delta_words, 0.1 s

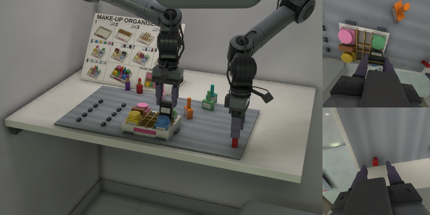R 264 698 1431, 0 100 0, 32 0 95, 56. L 37 652 1538, 0 100 0, 95 0 -32, 43. Base. Camera 767, 1 40 92, 100 -3 0

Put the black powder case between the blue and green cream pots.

R right 0 L down 5 away 1 close 10 B500500500
